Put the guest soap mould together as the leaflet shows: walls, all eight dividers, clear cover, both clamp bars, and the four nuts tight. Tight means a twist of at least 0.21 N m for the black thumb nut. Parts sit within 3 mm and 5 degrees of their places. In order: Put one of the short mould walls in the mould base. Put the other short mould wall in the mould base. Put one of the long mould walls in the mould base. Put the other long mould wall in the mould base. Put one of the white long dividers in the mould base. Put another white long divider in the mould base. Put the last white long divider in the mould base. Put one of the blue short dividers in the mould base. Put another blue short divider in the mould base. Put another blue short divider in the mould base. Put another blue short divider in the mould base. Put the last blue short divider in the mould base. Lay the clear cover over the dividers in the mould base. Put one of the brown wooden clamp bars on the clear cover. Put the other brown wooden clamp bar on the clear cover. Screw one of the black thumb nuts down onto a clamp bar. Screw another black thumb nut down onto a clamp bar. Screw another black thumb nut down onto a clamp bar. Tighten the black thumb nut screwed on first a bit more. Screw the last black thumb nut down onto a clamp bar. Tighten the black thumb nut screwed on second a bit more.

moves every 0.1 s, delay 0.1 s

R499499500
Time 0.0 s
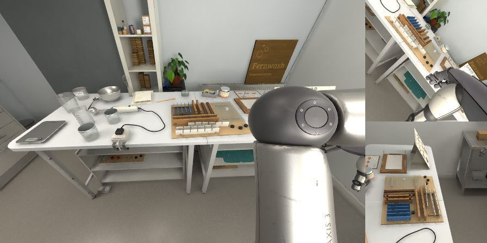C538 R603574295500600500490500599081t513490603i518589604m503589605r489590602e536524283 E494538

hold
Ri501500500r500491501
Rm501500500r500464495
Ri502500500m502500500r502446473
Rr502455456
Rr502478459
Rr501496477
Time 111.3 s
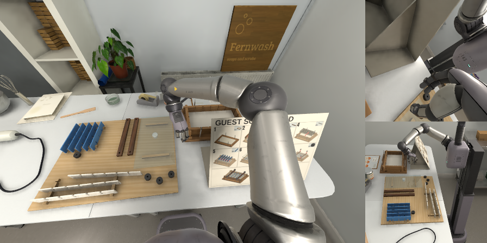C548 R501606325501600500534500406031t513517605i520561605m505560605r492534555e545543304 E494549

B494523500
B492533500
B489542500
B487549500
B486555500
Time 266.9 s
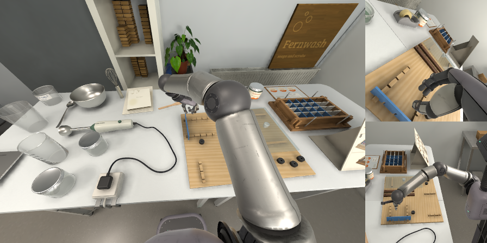C548 R509608363501600500600499510018t513524605i520554605m506555605r492534555e524540299 E494549

R500531499
R498519499500500500500
R498509499
hold
hold
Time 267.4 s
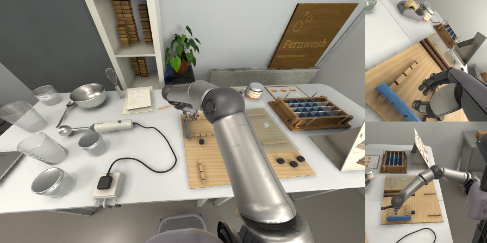C548 R510620363500600499600500509018t513524605i520554605m506555605r492534555e524546301 E494549

hold
R493504498
R487509497500499500500
R485515497
R488516498
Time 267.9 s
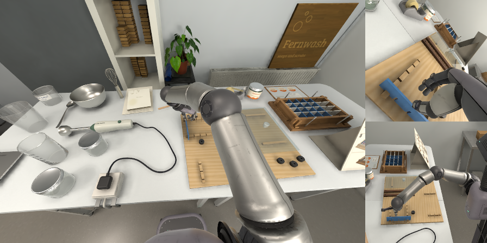C548 R508622363500600499600500510018t513524605i520554605m506555605r492534555e522547302 E494549

R494517499
R497516499
R500511499
hold
R500501499
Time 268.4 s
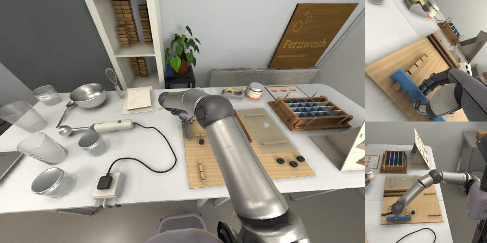C548 R506629363500600499599500510018t513524605i520554605m506555605r492534555e520552303 E494549

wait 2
Rt500506500i500496500m500496500
hold
Ri500495500m500496500
Rt500505500i500495500m500495500
Rt500505500i500495500
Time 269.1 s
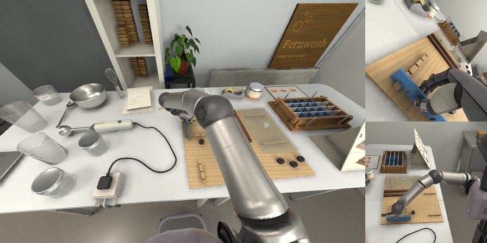C548 R506629363500600499599500510010t513529605i520551605m506551605r492534555e520552303 E494549

Rt500505500i500495500m500495500
Rt500505500i500495500m500495500
Rt500501500i500499500m500495500
R499493499t500505498i499498499m499499499
R499483499t501512496i499496498m499498498r500500498
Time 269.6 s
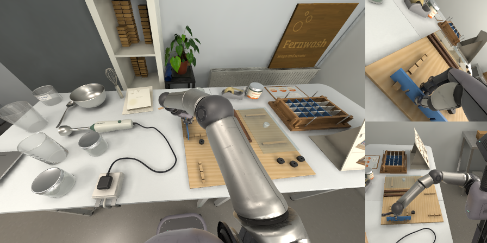C548 R506629363500600499600500510001t513532606i520546606m506546606r492534555e520552303 E494549

R499468499t502517493i498493497m499496496
R500456498m499494497r500500497e502475491
R501447498i498492497m499493497e502472488
R501443497r500500498
R507446492r500500498
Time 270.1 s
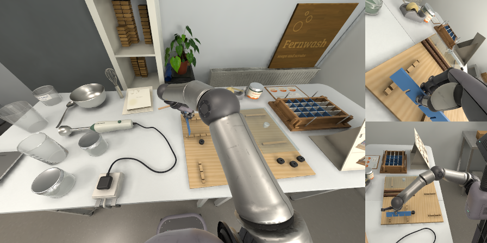C548 R506616363499600500600501510000t512535604i520546605m505547605r492534553e521545300 E494549

R517453484500501500500r500500498
R525466478500502500500
R527480476r500500498
R521491480500502500500
hold
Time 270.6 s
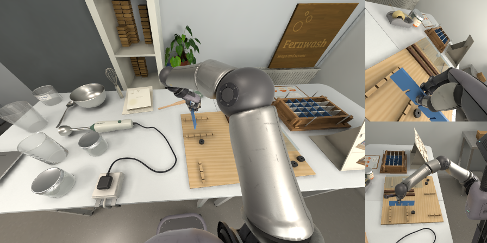C548 R513598357499600500600501509000t512534604i520546605m504546605r492534550e528530293 E494549

Rt502514495r500501498
hold
hold
R500499499 B500498500
Rr499501499 B500493500
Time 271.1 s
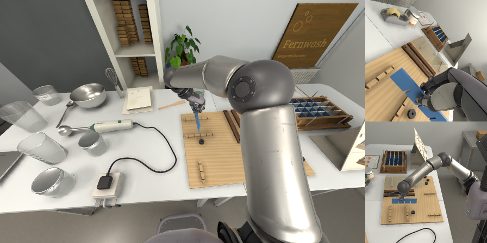C548 R516598354499600500600501507000t512534605i520545605m504546605r492535548e531528292 E494549

B500485500
B500477500
B499469500
B499461500
B499454500
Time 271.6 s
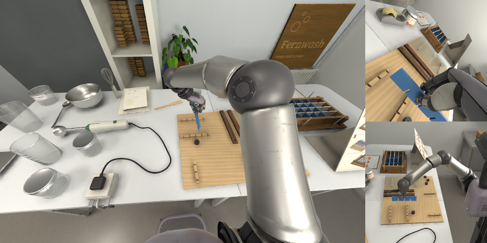C548 R516598354500600500600500507000t512534605i520545605m504546605r491536547e534528292 E494549

B500447500
B500442500
B499437500
B499433500
B499429500
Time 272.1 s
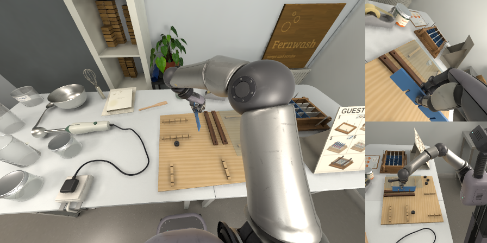C548 R516598354499600500600501507000t512534605i520545605m504546605r491536547e531528292 E494549

B499426500
Rt501514494m500493496r500501500 B499425500
B499424500
B499424500
B499425500
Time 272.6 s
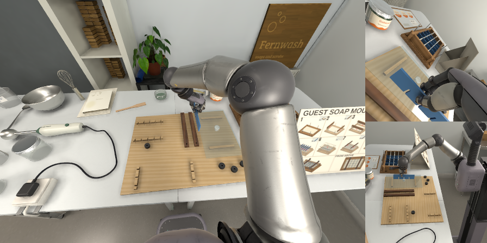C548 R516598354499600500600501507000t512534604i520545605m505546605r491536547e531528292 E494549

B500427500
B500430500
B499434500
B499438500
B499443500
